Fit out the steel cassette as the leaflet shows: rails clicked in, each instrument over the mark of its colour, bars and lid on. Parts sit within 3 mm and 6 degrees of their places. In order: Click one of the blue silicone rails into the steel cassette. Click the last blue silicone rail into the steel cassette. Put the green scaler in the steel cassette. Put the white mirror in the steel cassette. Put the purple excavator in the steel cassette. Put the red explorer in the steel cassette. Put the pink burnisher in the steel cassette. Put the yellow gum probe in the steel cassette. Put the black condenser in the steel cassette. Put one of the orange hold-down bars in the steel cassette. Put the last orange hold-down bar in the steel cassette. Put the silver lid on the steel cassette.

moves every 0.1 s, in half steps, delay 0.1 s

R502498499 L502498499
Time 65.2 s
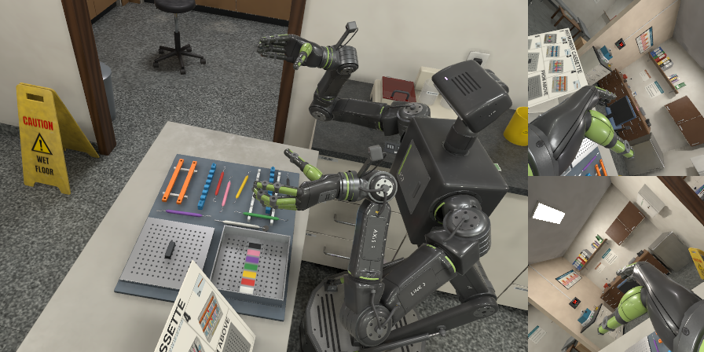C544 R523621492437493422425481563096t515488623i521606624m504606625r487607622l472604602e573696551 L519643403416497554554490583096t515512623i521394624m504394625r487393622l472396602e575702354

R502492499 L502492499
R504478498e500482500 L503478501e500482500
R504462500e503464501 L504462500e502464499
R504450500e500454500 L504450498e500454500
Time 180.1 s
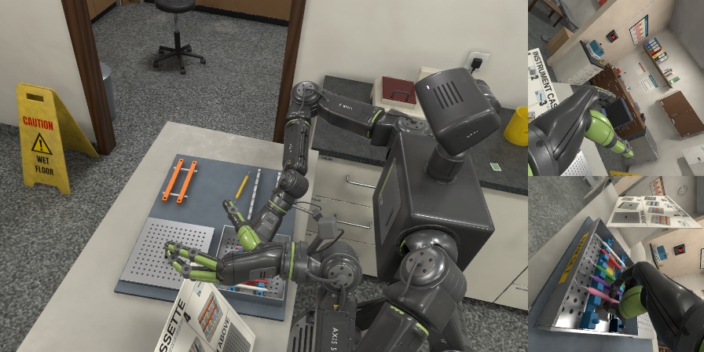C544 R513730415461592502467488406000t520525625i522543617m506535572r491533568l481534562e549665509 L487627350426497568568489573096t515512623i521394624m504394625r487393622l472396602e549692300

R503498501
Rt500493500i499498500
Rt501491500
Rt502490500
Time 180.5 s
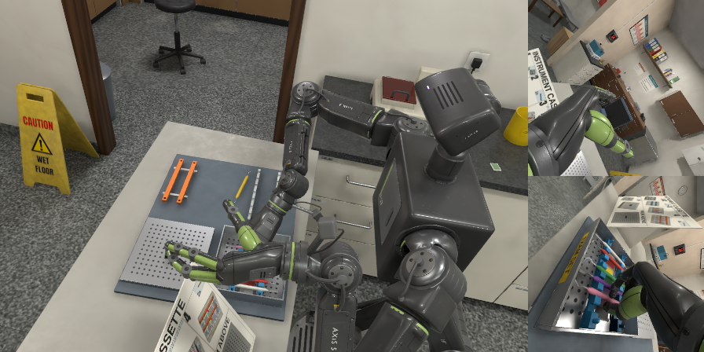C544 R514730415461592502467488406004t520520625i521543617m506535572r491533568l481534562e549665509 L487627350426497568568489573096t515512623i521394624m504394625r487393622l472396602e549692300

Rt500491500i499498500
Rt499495500
Rt499499500i500499501
R502500504i500501501
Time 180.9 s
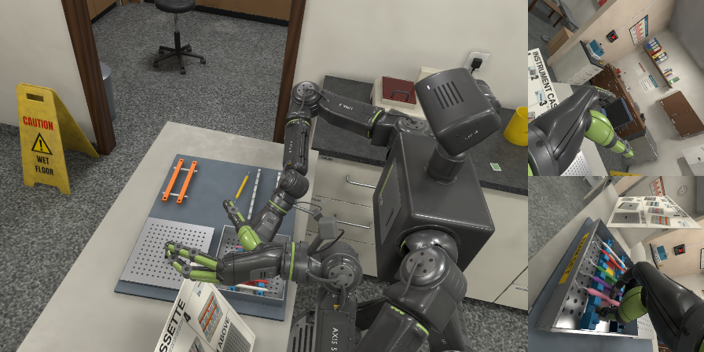C544 R514730415461592502467488406011t520512625i520542618m506535572r491533568l481534562e549665509 L487627350426497568568489573096t515512623i521394624m504394625r487393622l472396602e549692300

Ri500502501
hold
Ri500502501
Ri500502501
hold
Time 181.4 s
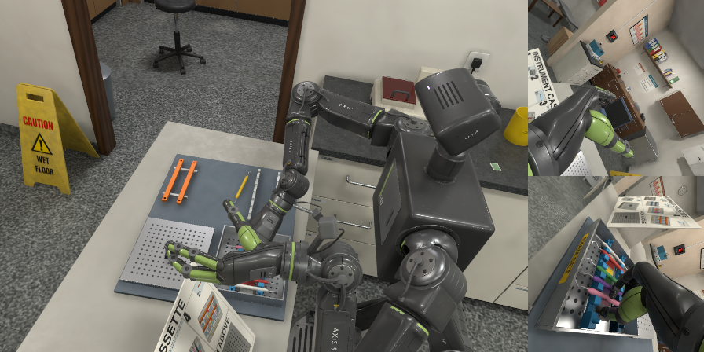C544 R514730415461592502467488406012t520513625i520544619m506535572r491533568l481534562e549665509 L487627350426497568568489573096t515512623i521394624m504394625r487393622l472396602e549692300

Ri501502500
hold
Ri500500499
Ri499497499
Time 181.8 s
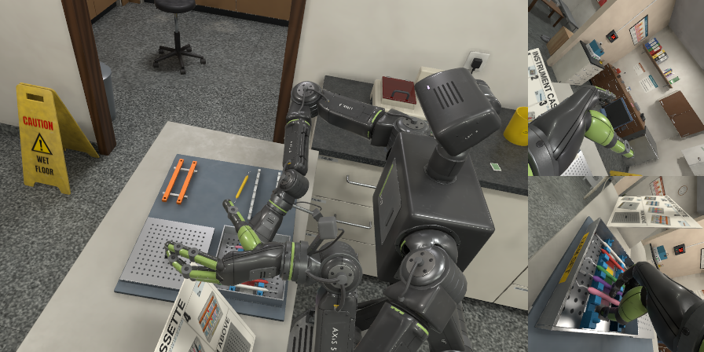C544 R514730415461592502467489406013t520513625i521546619m506535572r491533568l481534562e549665509 L487627350426497568568489573096t515512623i521394624m504394625r487393622l472396602e549692300

R503496501
R502494499
R502484499i500497499
R501472502i500497499
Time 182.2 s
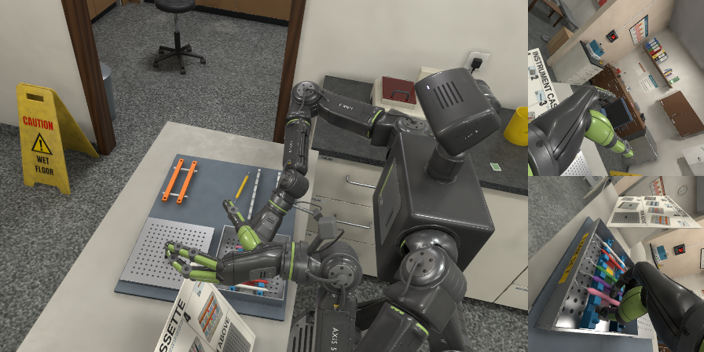C544 R514730415461592502467489406011t520513625i520543618m506535572r491533568l481534562e549664509 L487627350426497568568489573096t515512623i521394624m504394625r487393622l472396602e549692300

R499458498501500497500t499501500i500500499
R500448491505498491500i500501500
R499454477510496483500i500502501
R493468459517494473500
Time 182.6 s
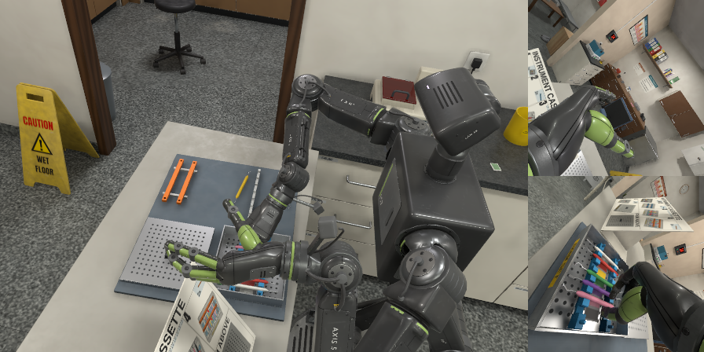C544 R513721413465594505468493406010t519513625i520542617m506535572r491533568l481534562e547653505 L487627350426497568568489573096t515512623i521394624m504394625r487393622l472396602e549692300

R488482448521494467500t499501500
R488492448522494466500
R492502451522494466500
R495510452521494469500
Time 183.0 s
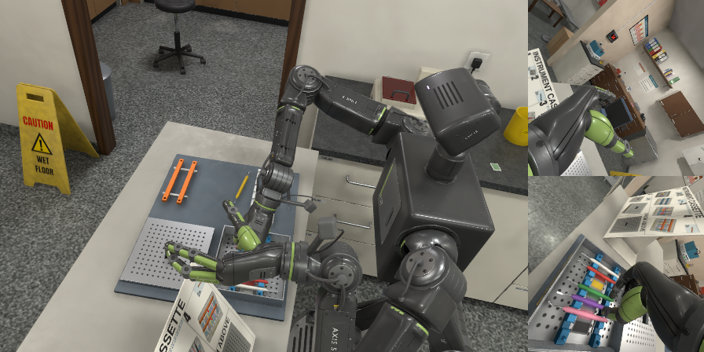C544 R511719403487597519473515405010t518514625i520543618m506535572r491533568l481534562e539643485 L487627350426497568567489573096t515512623i521394624m504394625r487393622l472396602e549692300

R497524458520494472500
R499532468516494476500
R500530480511496484500
R502522488
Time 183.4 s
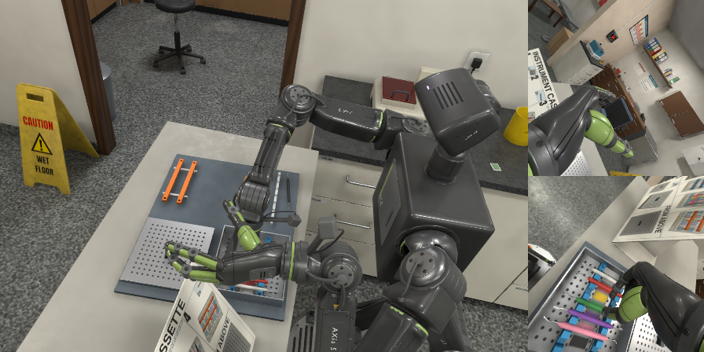C544 R511724395506594533482533407010t518514625i520543618m506535572r491533568l481534562e535650470 L487627350426497568567489573096t515512623i521394624m504394625r487393622l472396602e549692300

R502512495
hold
hold
hold
